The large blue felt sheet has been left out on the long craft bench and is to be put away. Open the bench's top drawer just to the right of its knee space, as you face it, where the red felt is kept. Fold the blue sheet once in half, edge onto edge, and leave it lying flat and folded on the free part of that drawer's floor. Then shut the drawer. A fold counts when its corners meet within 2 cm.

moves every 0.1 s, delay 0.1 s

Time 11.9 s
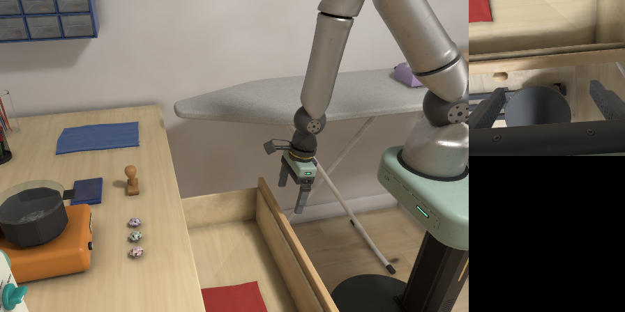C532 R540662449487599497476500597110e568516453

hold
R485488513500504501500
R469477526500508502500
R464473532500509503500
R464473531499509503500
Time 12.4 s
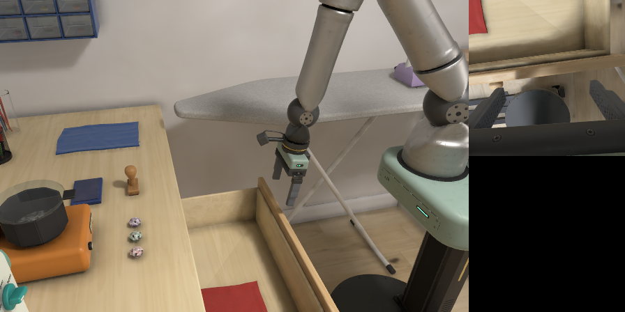C532 R531656456484599498483500599110e574513459

R463474531499510503500
R461476531500510503497
R459479528500509503500
R457482527500508503492
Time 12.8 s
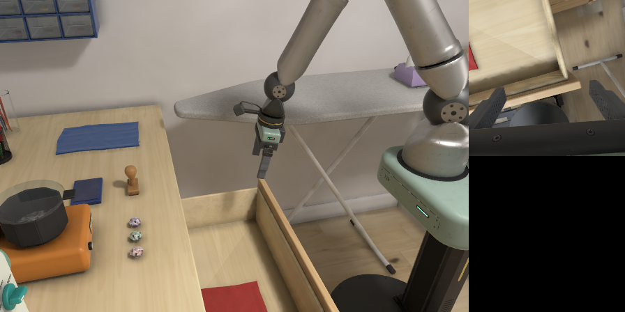C532 R514645469480598500498500600107e576512465

R454485526501507504500
R452488525501507505492
R451490523501506505500
R450492522501506505493
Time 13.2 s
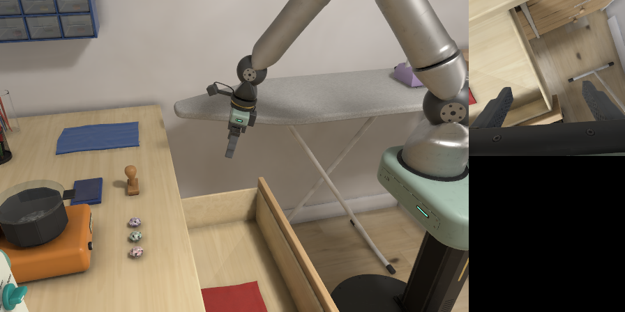C532 R494638481474597503509500600091e570518468

R450493521501506505500
R451493522501507505492
R450493522501507505500
R450493521501506505492
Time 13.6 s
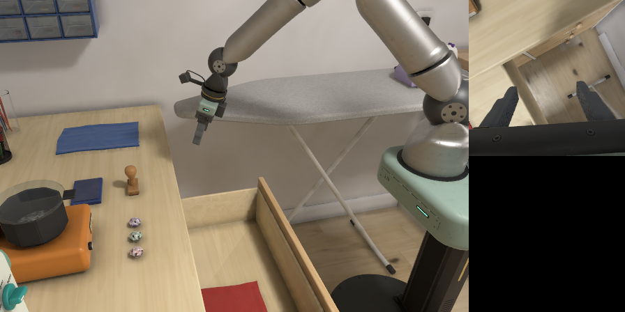C532 R472635490468595506519500598076e560527469

R450493521502506505500
R450493522502506505492
R450493522501506505500
R454494520501506505500
